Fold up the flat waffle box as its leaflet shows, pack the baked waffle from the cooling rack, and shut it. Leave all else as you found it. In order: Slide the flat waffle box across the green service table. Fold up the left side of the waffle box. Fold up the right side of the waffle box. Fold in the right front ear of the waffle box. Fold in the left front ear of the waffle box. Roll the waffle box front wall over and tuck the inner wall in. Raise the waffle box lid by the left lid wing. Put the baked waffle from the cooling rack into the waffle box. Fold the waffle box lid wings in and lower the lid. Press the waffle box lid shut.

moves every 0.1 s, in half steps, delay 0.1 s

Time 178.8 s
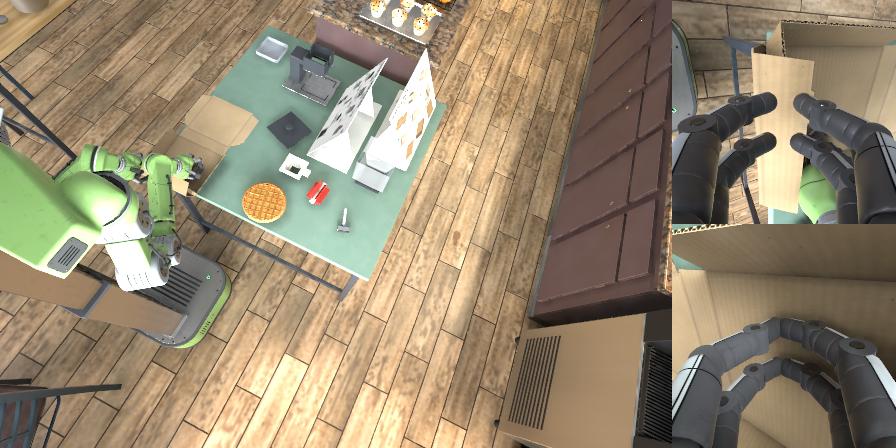C567 R394821432523583550464555425000t518494646i518502644m482502644r482493646e396771326 L356801412518590539537457582012t518515647i518486647m482486646r482514646e283775356

L492514484t500507500i500492500m500492500r500508500
L494514487t500511500i500489500m500489500r500511500
L500512496t500516500i500484500m500484500r500516500
L504510505t500517500i500483500m500483500r500517500
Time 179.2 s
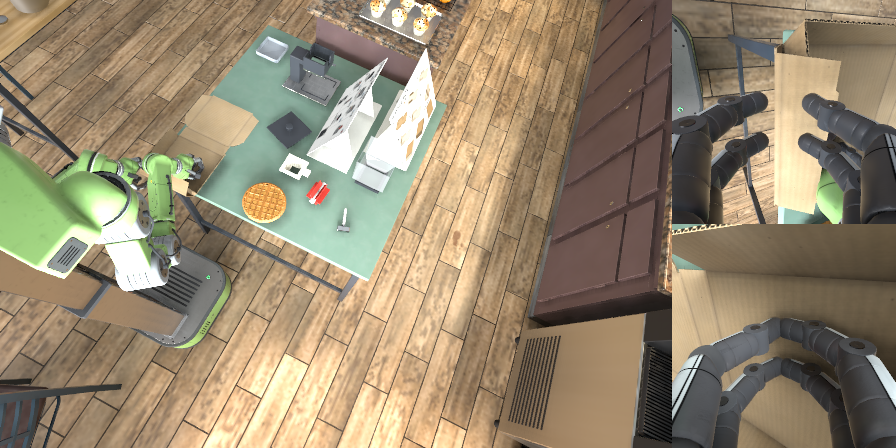C567 R394821432523583550464555425000t518494646i518502644m482502644r482493646e396771326 L355803409519590538538457582030t518524647i518477647m482477646r482523646e279774355

L504510509
L505510511
L505508511
L504506509
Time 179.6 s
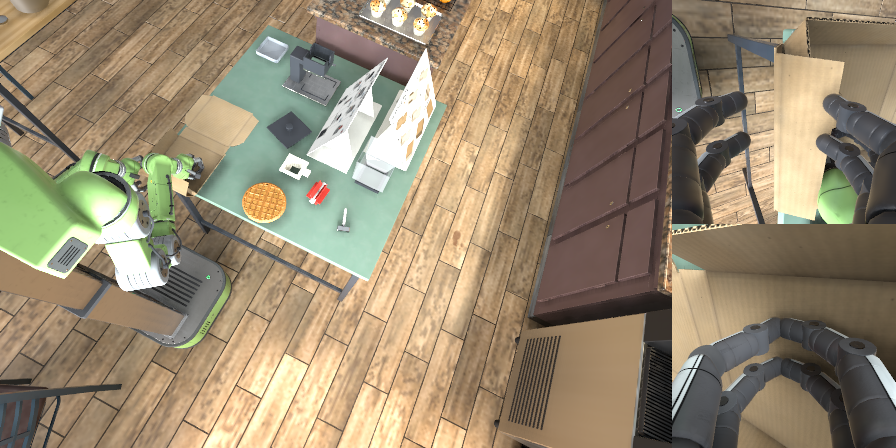C567 R394821432523583550464555425000t518494646i518502644m482502644r482493646e396771326 L356805410519590538538457582058t518538647i518463647m482463646r482537646e279774355

L503506505498500501500i500499500
L503506505
L503506507
L503508510498500501500
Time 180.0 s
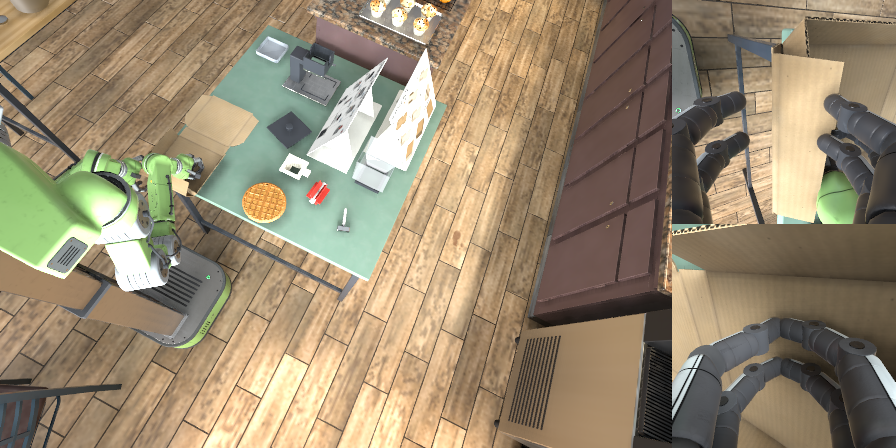C567 R394821432523583550464555425000t518494646i518502644m482502644r482493646e396771326 L356806411519591538538457582059t518538647i518463647m482463646r482537646e280775355

L504510509
L503510507
L503510507
L504510509496500502500r500501500
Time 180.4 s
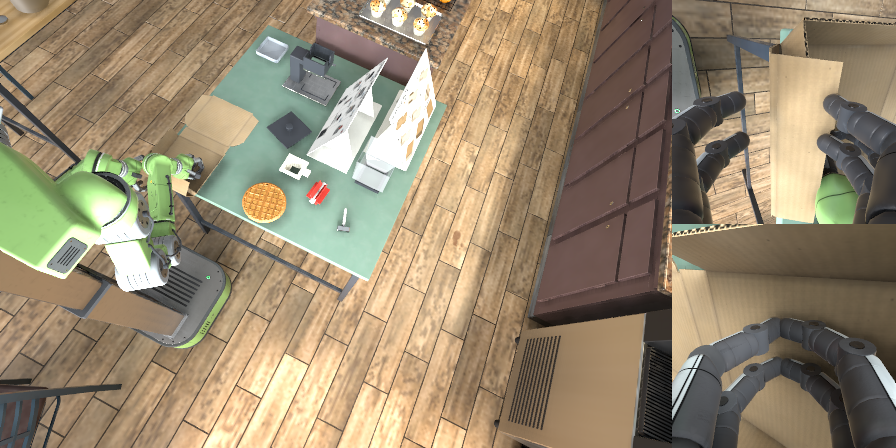C567 R394821432523583551464556425000t518494646i518502644m482502644r482493646e396771326 L356806411519590538538457582059t518537647i518463647m482463646r482537646e281775355

L503512512
L503512512495500503500
L503512510t500501500r500502501
L503512507495500503500
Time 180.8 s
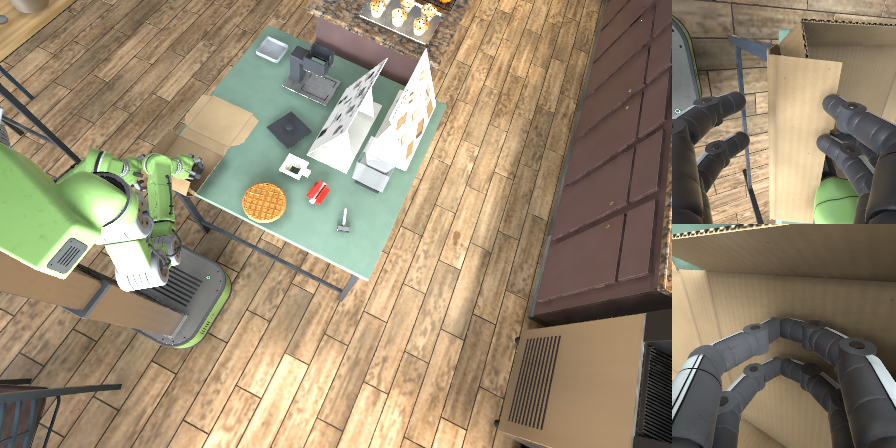C567 R394821432523583550464555425000t518494646i518502644m482502644r482493646e396771327 L357807412518591537538459583058t518537646i518463647m482463646r482536646e283775355

L504514509
L503516510495500503500r500503501
L503518510493500503500
L504516509t500502500r500504502
